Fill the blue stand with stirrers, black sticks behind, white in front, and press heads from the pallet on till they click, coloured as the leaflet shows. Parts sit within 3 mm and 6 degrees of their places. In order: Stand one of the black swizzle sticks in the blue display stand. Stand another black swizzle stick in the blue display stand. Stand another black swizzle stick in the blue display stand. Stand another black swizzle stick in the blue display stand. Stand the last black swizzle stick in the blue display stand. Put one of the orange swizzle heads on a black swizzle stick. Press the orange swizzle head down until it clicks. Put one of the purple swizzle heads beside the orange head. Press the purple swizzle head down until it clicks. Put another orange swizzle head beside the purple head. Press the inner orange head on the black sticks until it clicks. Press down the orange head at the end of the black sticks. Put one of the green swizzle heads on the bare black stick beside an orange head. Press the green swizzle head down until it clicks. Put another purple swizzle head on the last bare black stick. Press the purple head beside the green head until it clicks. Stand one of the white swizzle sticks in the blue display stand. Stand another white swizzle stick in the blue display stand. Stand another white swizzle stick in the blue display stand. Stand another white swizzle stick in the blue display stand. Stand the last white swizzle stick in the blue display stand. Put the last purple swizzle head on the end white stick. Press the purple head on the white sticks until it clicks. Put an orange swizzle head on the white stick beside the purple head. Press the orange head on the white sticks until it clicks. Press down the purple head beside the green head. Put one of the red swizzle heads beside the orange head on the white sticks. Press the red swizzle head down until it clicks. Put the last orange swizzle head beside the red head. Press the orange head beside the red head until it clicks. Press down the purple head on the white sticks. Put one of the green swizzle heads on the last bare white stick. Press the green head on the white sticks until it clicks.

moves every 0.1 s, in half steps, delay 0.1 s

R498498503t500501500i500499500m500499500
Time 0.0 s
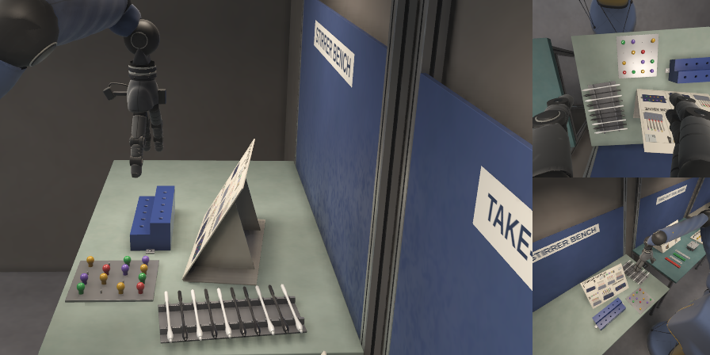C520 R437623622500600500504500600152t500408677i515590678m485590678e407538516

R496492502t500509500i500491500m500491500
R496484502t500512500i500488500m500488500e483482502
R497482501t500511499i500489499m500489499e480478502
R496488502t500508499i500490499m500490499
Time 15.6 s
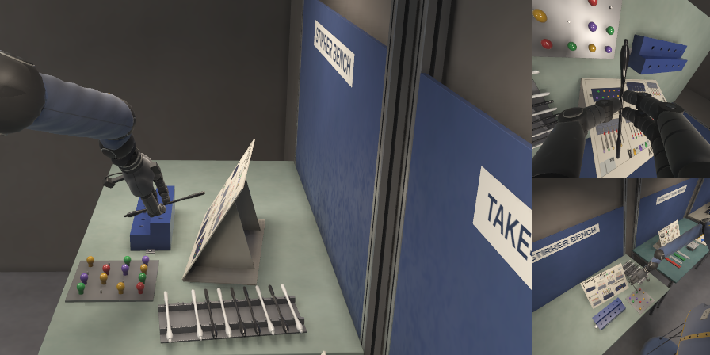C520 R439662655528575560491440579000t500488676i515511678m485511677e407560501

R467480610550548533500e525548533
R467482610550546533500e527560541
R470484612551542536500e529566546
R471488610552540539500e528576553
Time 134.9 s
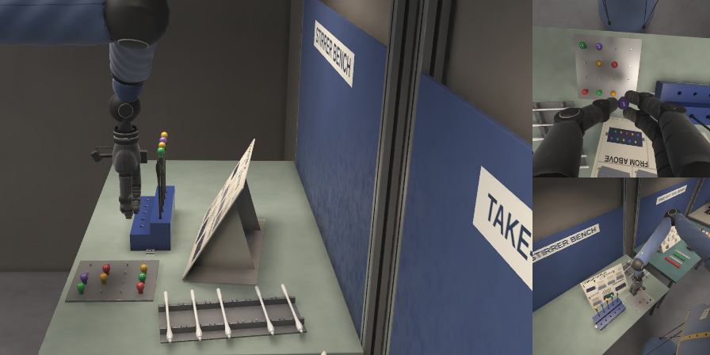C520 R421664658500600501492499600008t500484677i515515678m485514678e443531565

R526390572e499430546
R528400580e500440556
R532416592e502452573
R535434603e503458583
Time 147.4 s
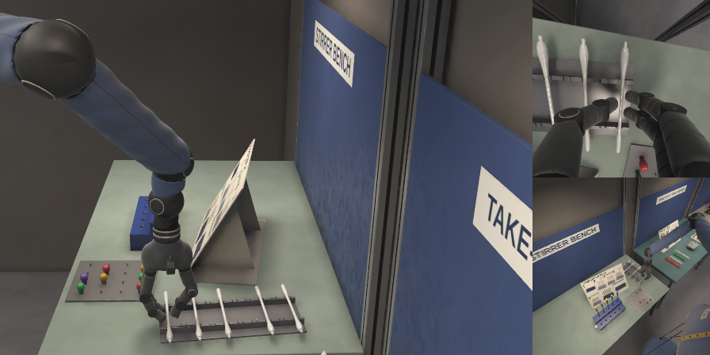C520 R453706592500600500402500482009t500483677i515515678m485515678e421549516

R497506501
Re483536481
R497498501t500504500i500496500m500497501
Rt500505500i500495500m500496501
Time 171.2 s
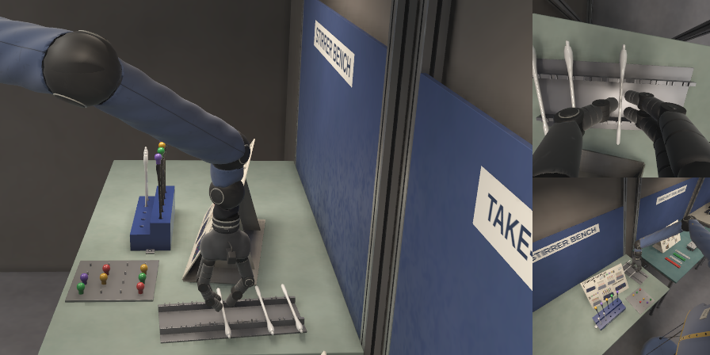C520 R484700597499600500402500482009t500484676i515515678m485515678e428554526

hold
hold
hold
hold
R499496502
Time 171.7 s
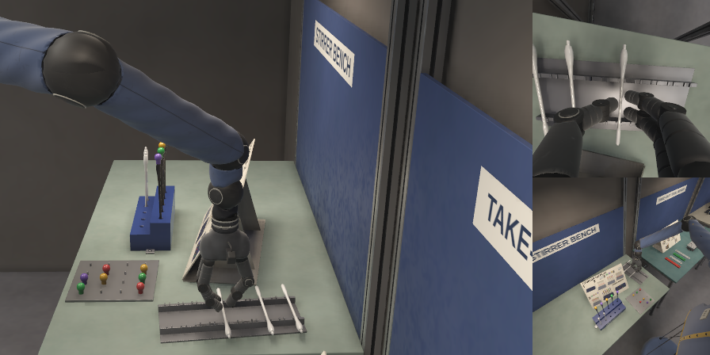C520 R484700597500600500402500482009t500484676i515515678m485515678e428554526

hold
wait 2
R497510501
R496524500
R497530498
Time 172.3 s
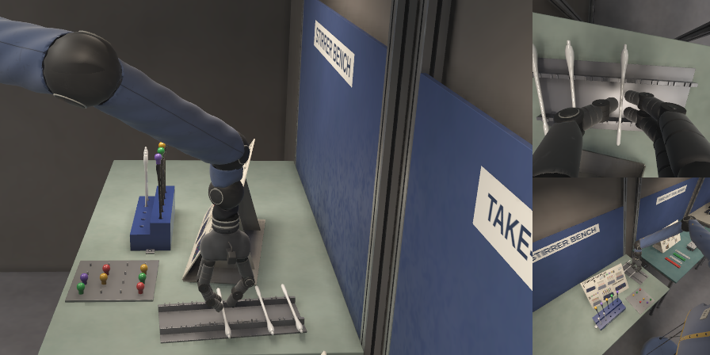C520 R484702597500600500402500481009t500484676i515515678m485515678e428556527

R498524499
R497514501
R496504502
R496500502
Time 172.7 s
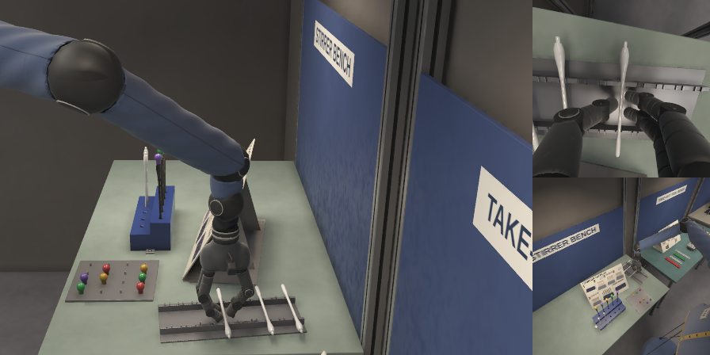C520 R485706597500600500402500482009t500484676i515515678m485515678e429558528

Rt500503500i500496500m500497500
Rt500504500i500495500m500496500
Rt500504500i500495500
Rt500499500i500498500m500496500
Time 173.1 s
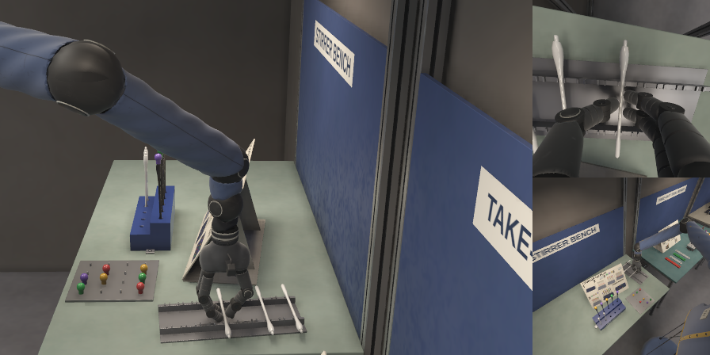C520 R484707597500600500402500482004t500486676i515512678m485512678e429558528

Rt500501500m500500501
Rt500507497i500494497m500496498
Rt500514494i500489495m500492496
Rt500518492i500486494m500488494
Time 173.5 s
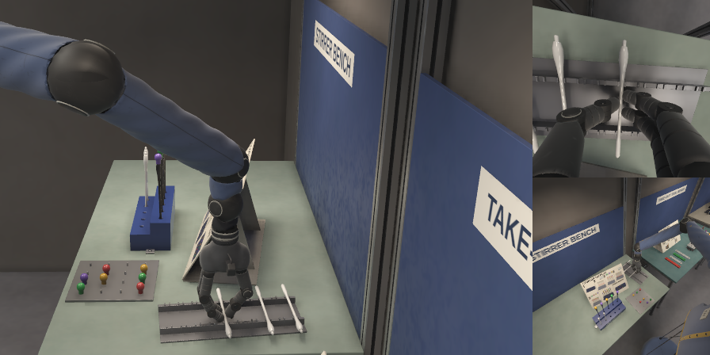C520 R484707597500600500402500482001t500487676i515510678m485511678e429558528

R497492501
R497474501500502500500
R494452503501506498500t500515493
R482430511509524496500
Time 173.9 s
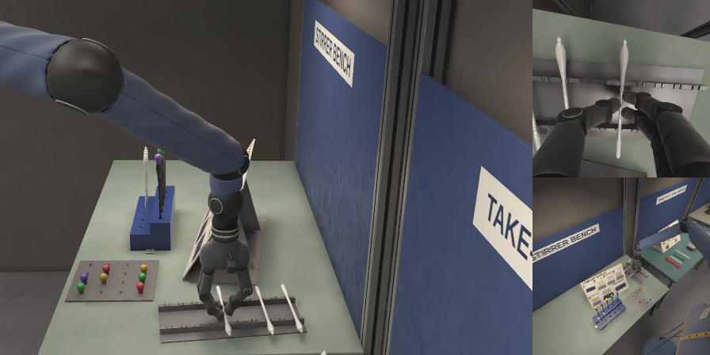C520 R484702597501600500401501484000t500488676i515510678m485511677e428556526

R467418518517542494500e457478434
R457420524524558495500
R452430532530568496500
R449442537534572501500
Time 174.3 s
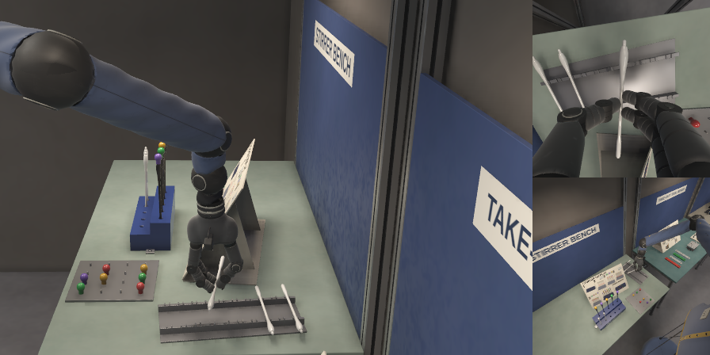C520 R477687603508599514403504523000t500488676i515510678m485511677e416553510

R445446544537572503500
R442448550540572507500
R435452553541570509500e435508437
R431456560542568515500e441506446
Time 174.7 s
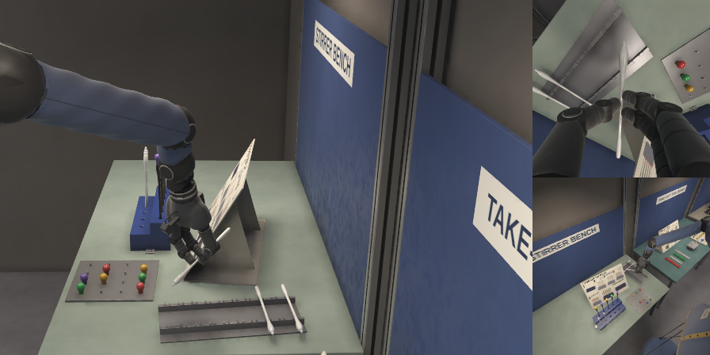C520 R465676613517593534427489567000t500488676i515510678m485511677e403555496

R428460565543564518500e449510457
R430462570546562520500e454510464
R428468574547560522500
R428472578548558525500
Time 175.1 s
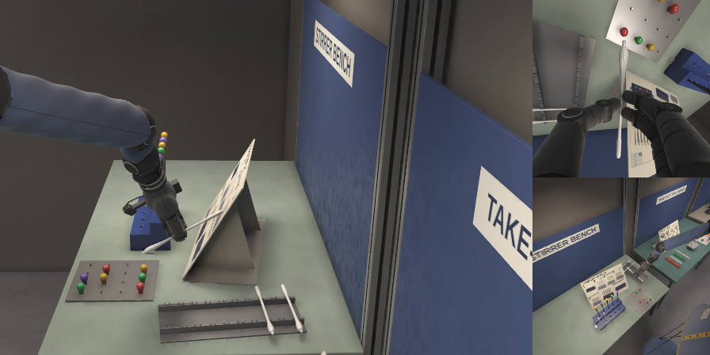C520 R451668627525582551467458584000t500488676i515510678m485511677e394556489

R426474582549556528500
R427478583551554532500
R430482587552550534500
R431486588554546535500e511532513
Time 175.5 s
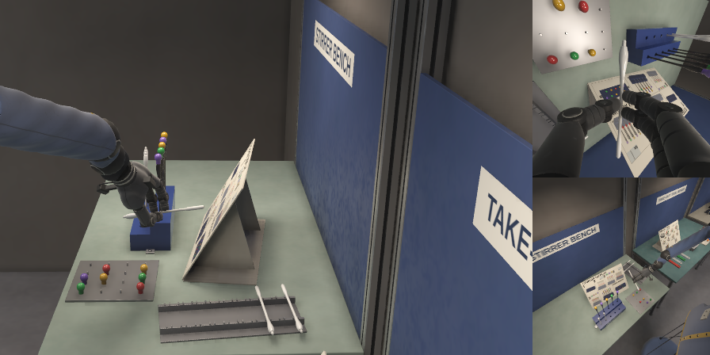C520 R437664645531568566511428569000t500488676i515510678m485511677e393562489

R432488590553544537500e520542521
R436490592553542540500e529558535
R436496595557540542500e533576542
R444498594557536542500e536586550
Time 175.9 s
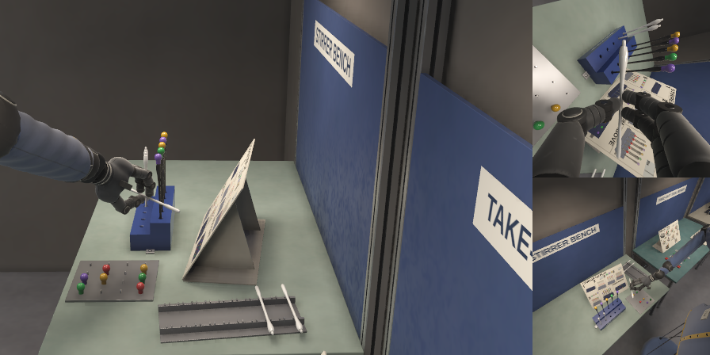C520 R425661664536551578549418530000t500488676i515510678m485511677e400573496

R448502595558532544500e534600561
R453504595558528547500e531608571
R457506595559526550500e524618578
R466508596559522550500e518618582
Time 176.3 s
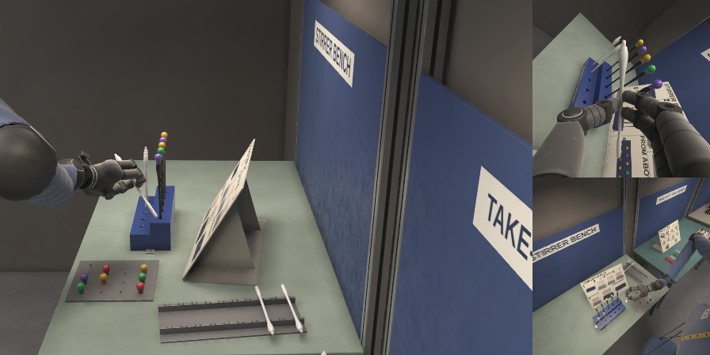C520 R416661683540531586577438487000t500488676i515510678m485511677e407594511

R471512599561520551500e509624588
R480516604559514550500e504620597
R489520609556510548500e500616604
R501522611544506539500e502600605
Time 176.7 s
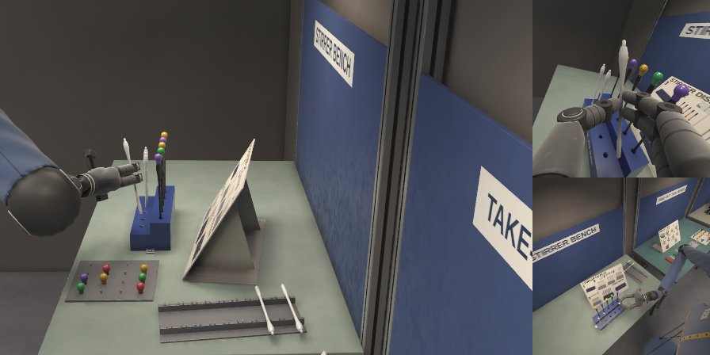C520 R413663705541509591590480461000t500488676i515510678m485511677e410618531

R512524604532504528500e503580599
R517522583519502515500e506552577
R516516560508502507500e505530556
R507508532e504512530
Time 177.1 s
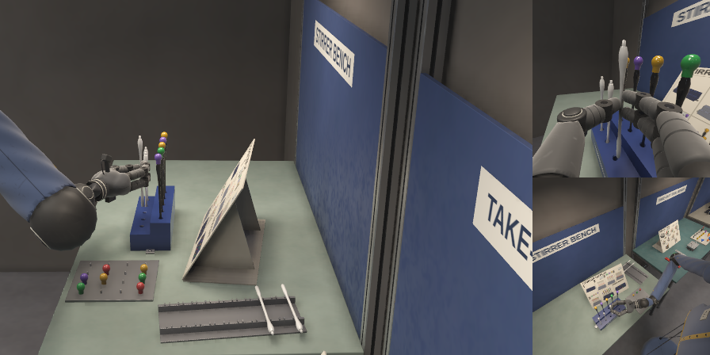C520 R417668722542500591591500458000t500488676i515510678m485511677e411630548

R500502512
R496500502500500500500
hold
R496500502
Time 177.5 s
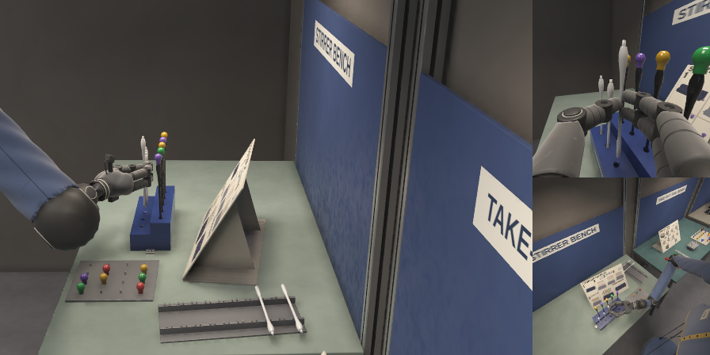C520 R417668723542500591591500458000t500488676i515510678m485511677e411631549

R496512502
R494526503502500501500
R495528501
R496524502
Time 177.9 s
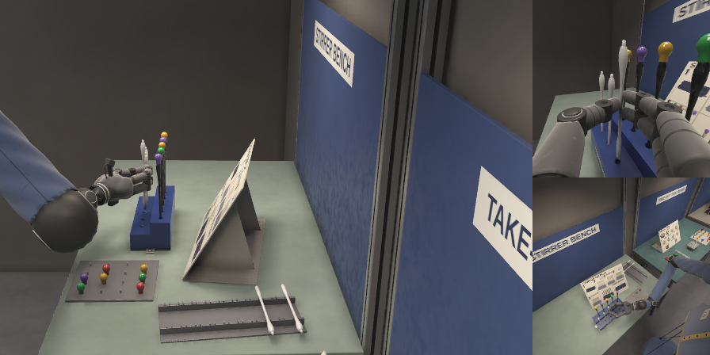C520 R416672724542500591591501458000t500488676i515510678m485511677e410633550

R497526501e497508505
R497532501e496510507
R500536500e493512508
R497538501e492512507
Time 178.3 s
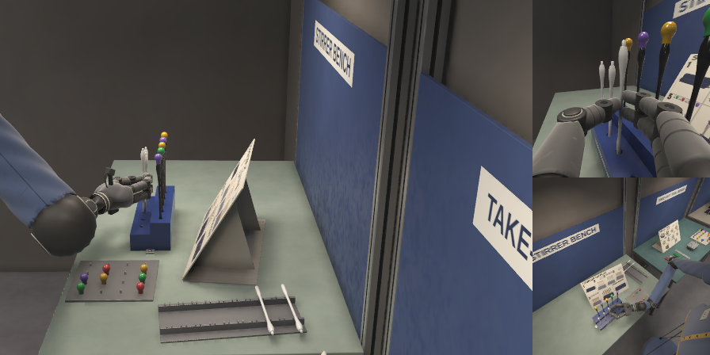C520 R417679724542499591591501458000t500488676i515510678m485511677e408636552

R495530501
R497522501
R497510501
hold
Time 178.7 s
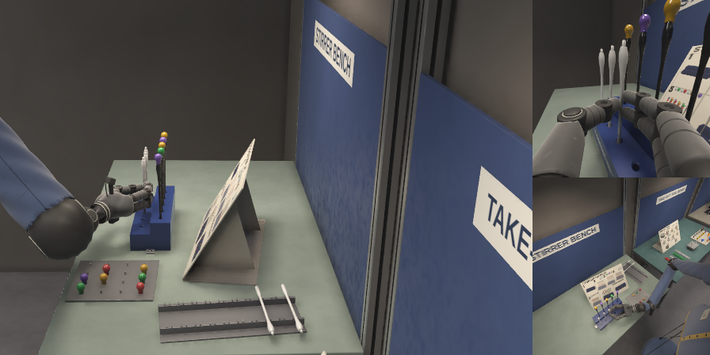C520 R417684724542499591591501458000t500488676i515510678m485511677e407638553

R497500501
hold
Rt500512495i500490496m500491496
Rt500504499i500497499m500497499
Rt500499500i500501500m500501500
Rt500498500i500502500m500502500
Rt500497500i500503500m500503500
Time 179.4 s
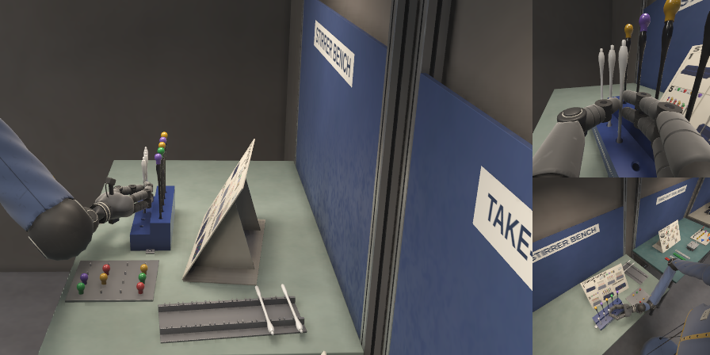C520 R416684724542499591591501458003t500486677i515512678m485512678e407638553

Rt500496500i500504500m500504500
Rt500496500i500505500m500504500
Ri500504500m500503500
Rt500498500m500502500
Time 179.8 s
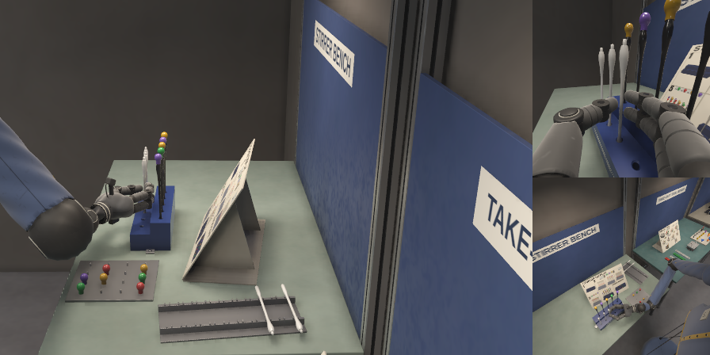C520 R416684724542500591591501458012t500482677i515516678m485516678e407638553

hold
R497498498i500501500
R489498480
R481496457498500496500t500503500i500497500m500498501
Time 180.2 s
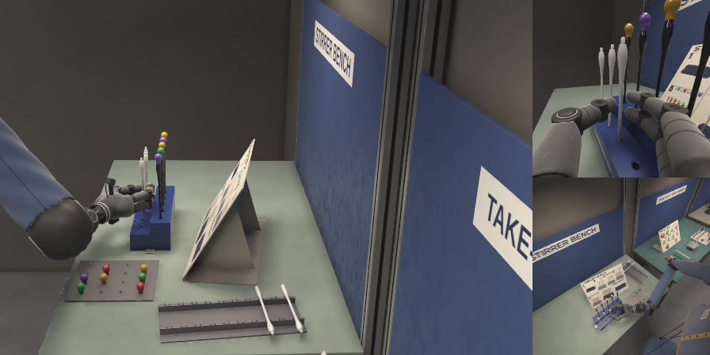C520 R416684723542500591591501458015t500481677i515518678m485517678e406637551

R481492429487500486500t500504499i500496499m500498500e499464437
R487488410474498476500t500502500i500498500m500498500e507436419
R502484400459496463500t500505498i500496498m500496498e514410407
R513480401449492452500t500500501i500500501m500499500e516394403
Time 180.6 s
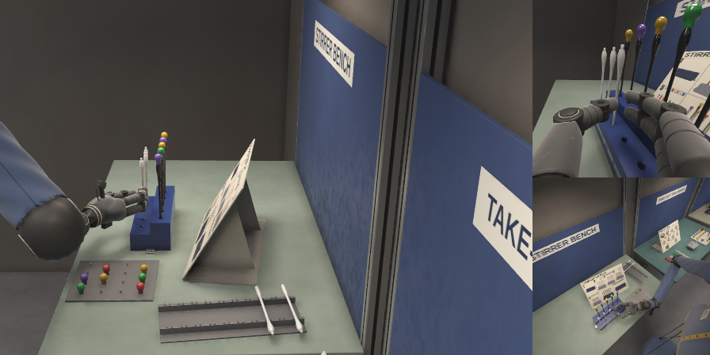C520 R413683707542506590590485459009t500484676i515515678m485516678e407626536

R522478405443488447500t500499501i500500501e517382406
R530478411443484447500t500498501i500501501e513378413
R538476413442480448500e507372414
R543476412441476450500e498370416
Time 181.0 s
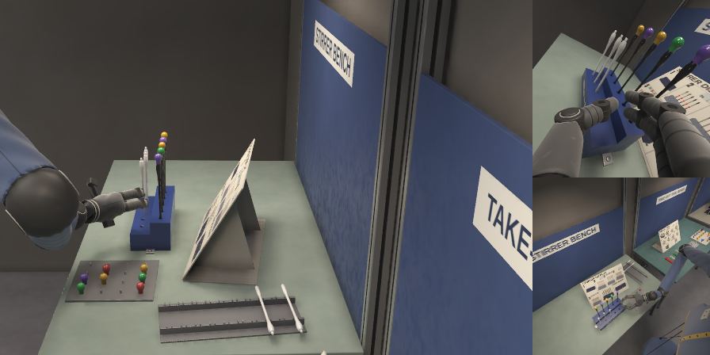C520 R419680687541527587578440481009t500484677i515515678m485515678e409603518

R549476410443472451500e488372420
R554478409443468454500e481378429
R562478411443466454500e475384431
R566480413444462457500e471400442
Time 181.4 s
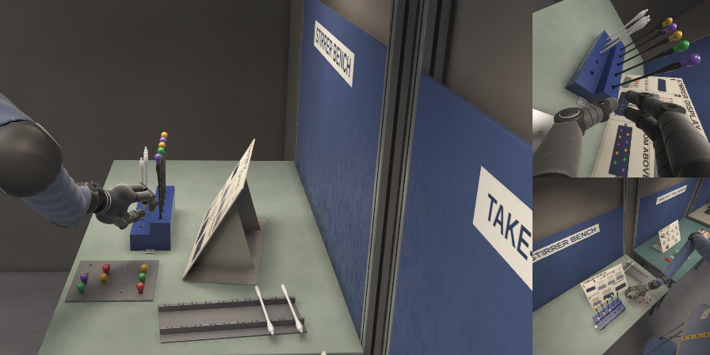C520 R429676668538547580552418524009t500483677i515515678m485515678e406579503

R571480416447460460500e472412452
R575482416447458463500e475426463
R579484418447454463500e483436474
R580486421448450466500e494446490
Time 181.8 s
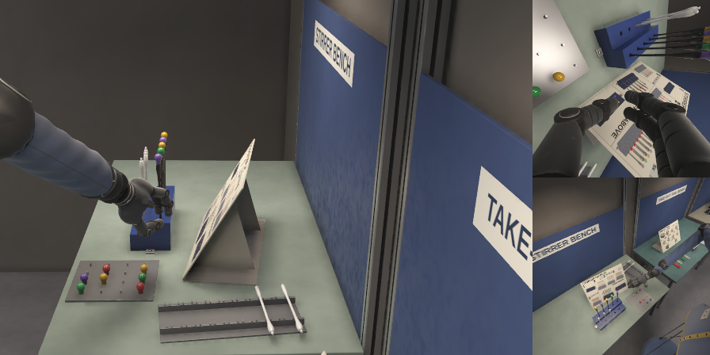C520 R444674650533564570515424563009t500483677i515515678m485515678e401563495

R583488423449448468500e504454500
R586492427450448471500e516460509
R589496429451444472500
R589498433452440475500
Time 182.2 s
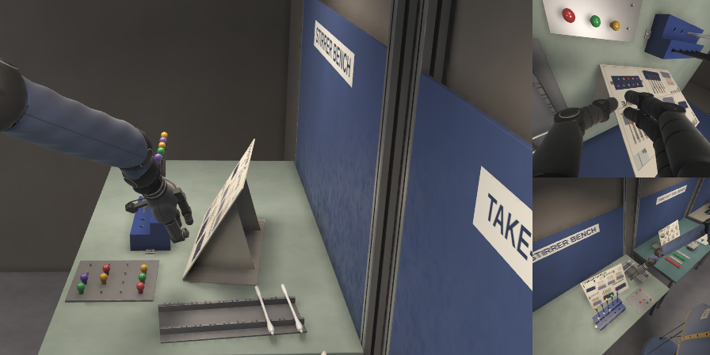C520 R461673633526579556471451583009t500483677i515515678m485515678e402555496

R586502439454440480500
R587506441455438481500e558470556
R585510445456434484500e563466564
R582514450457432487500e567470575
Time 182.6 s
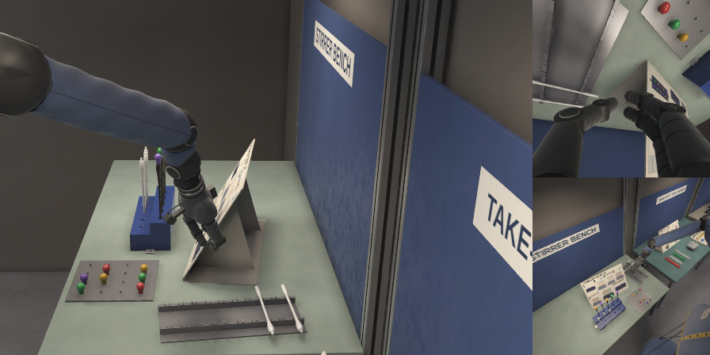C520 R479675619517590539431483570009t500483677i515515678m485515678e412549505

R579520455458430490500e572472587
R576526460460430493500e576474601
R572532463463430497500
R568542465463428500500
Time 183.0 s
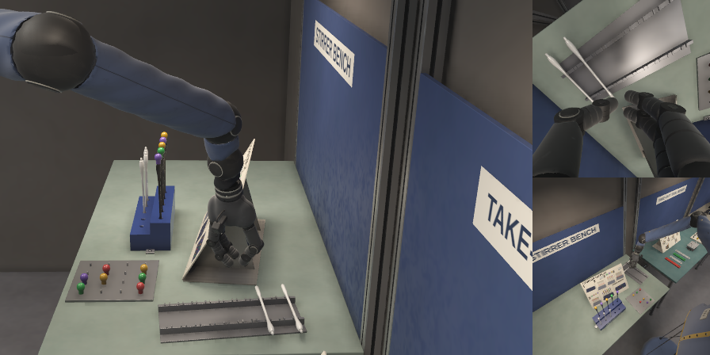C520 R495681609508598520404502529009t500483677i515515678m485515678e426544523

R560556472468436503500e564528610
R551564479475446504500e553550597
R532564484484466504500e535560571
R516552493490482501500e520552546
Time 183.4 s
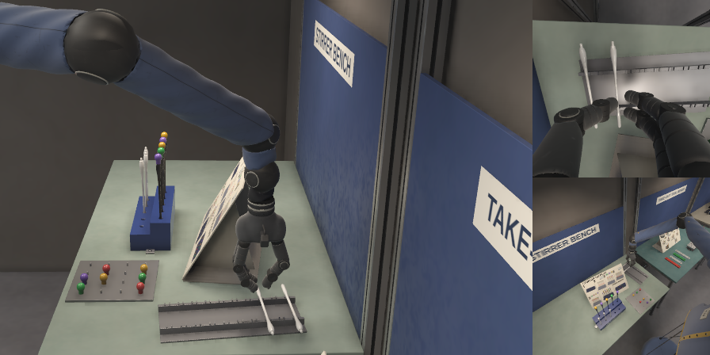C520 R507694602500600503401501486009t500483677i515515678m485515678e436551541

R504528498e509532524
Re507510516
R496498502
hold
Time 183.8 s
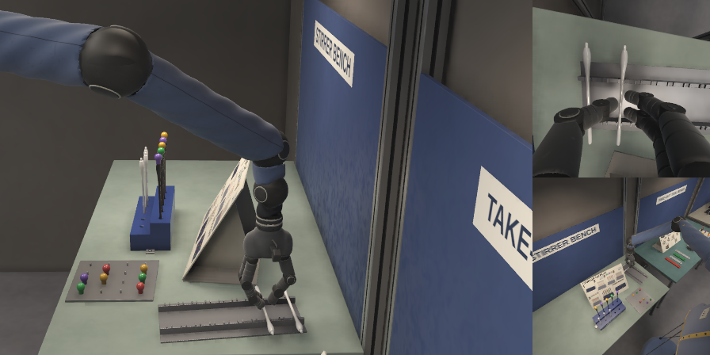C520 R508699601500600500402500482009t500483677i515515678m485515678e437553543

hold
hold
R497512501
R497526501
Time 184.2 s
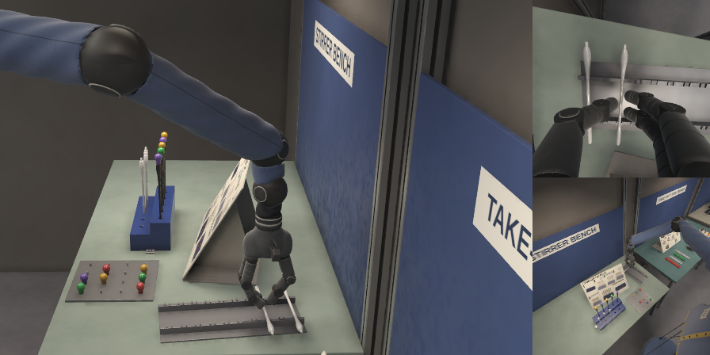C520 R508700602500600500402500482009t500483677i515515678m485515678e437554544

R497530501
R499522502501500498500
R497514501
R497506501
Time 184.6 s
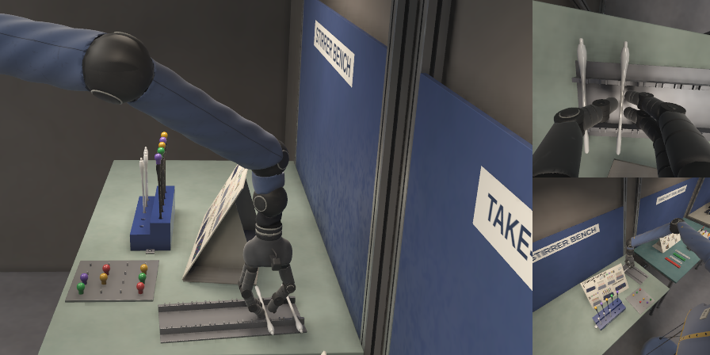C520 R508706602500600500402500482009t500483677i515515678m485515678e438558545

R497500501
Rt500504500i500495500m500496500
Rt500505500i500494500m500495500
Rt500505500i500494500m500495500
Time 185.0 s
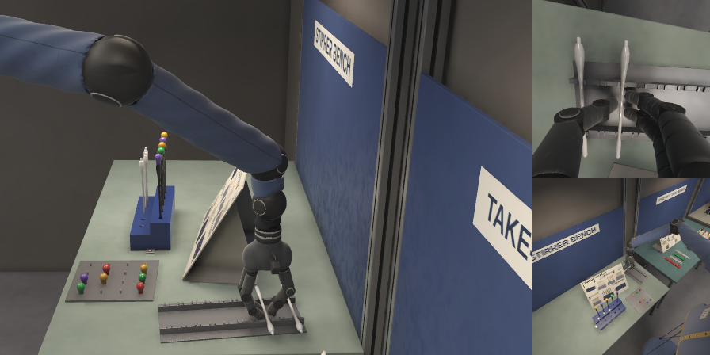C520 R508707602500600500402500482005t500485677i515513679m485513678e438558545

Rt500501500i500498500m500499500
Rt500507497i500494497m500495498
Rt500513494i500489495m500490496
R497492501t500518491i500486493m500487494
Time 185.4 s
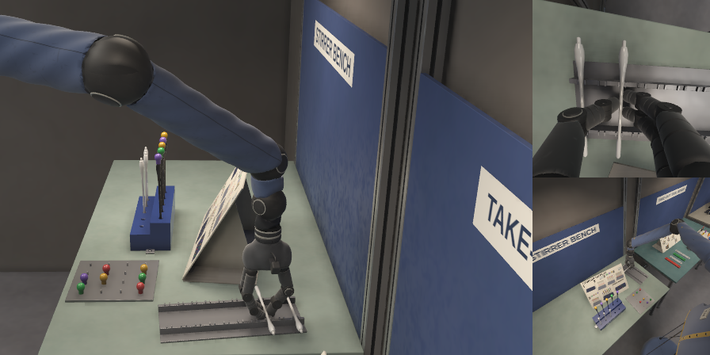C520 R508707602500600500402500482002t500487677i515511679m485511678e438558545

R496474502
R492450502501504498500i500486494m500487494
R479426504508520498500t500517492
R460416505516540496500
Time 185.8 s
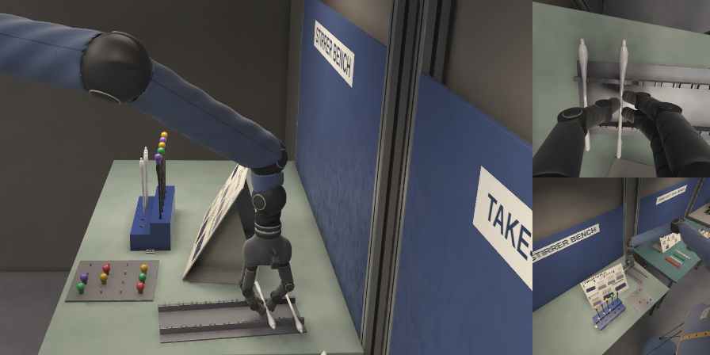C520 R508701602501600501401501484000t500488676i515510678m485511678e435554539

R447418509524558495500e446484398
R437430513530568496500
R433442521534572501500
R430450527537572503500
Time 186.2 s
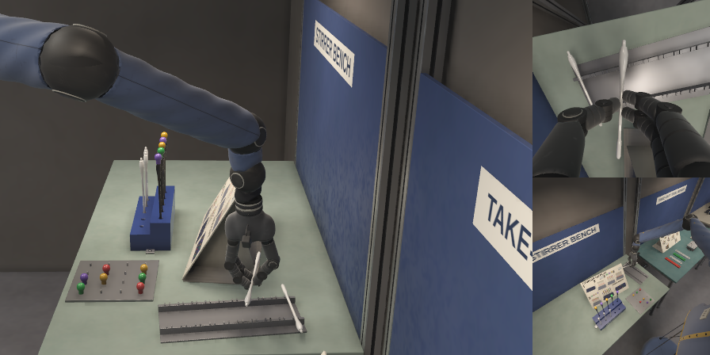C520 R497685604509598516404504527000t500488676i515510678m485511678e421552516

R426456533540572507500
R421460538540570511500e425516418
R415462544542568515500e427510426
R412464549544566516500e429514434
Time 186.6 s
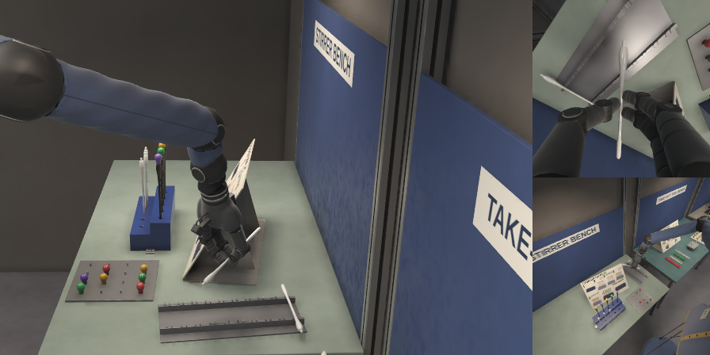C520 R482676612518592535430486570000t500488676i515510678m485511678e406555499

R412468553545562519500e434514442
R410472557546560524500
R409476563549558528500
R408478567550558529500
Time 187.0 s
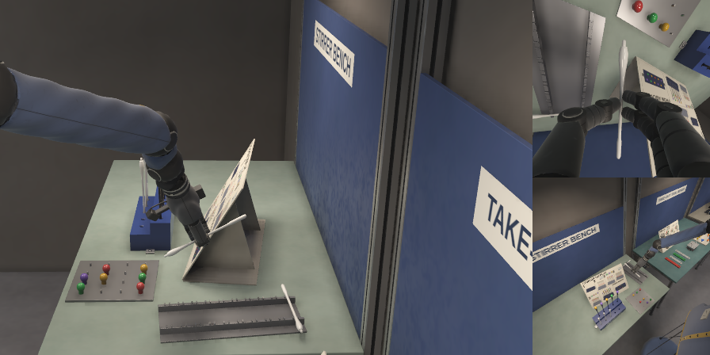C520 R464670624525581553470455584000t500488676i515510678m485511678e394558489

R411480571549554531500
R412484574550550533500
R414486578552546534500e492522498
R415488580554544538500
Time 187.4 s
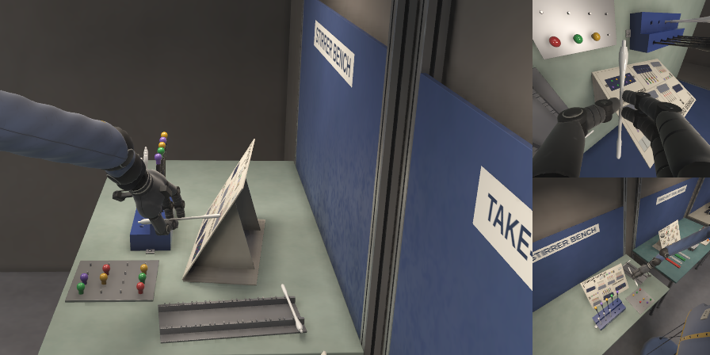C520 R446666639532567567514427567000t500488676i515510678m485511678e390562487

R417490584556542539500
R421494586557540542500
R427496587556536543500
R431498588557532546500e537578549
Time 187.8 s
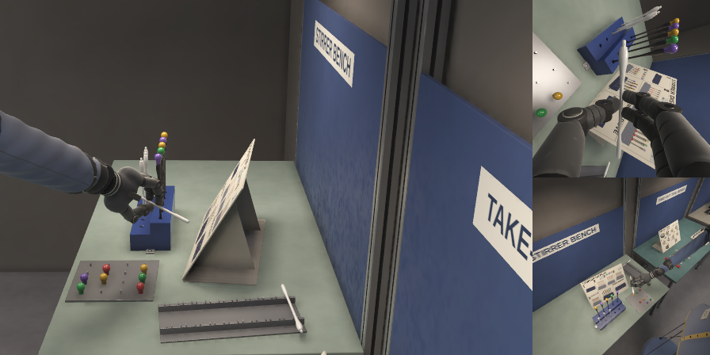C520 R431663656537549579552419526000t500488676i515510678m485511678e395573492

R438500589558530547500e540590560
R444502590559528550500e536602566
R451504590559522550500e526612572
R458506594561518551500e522618579
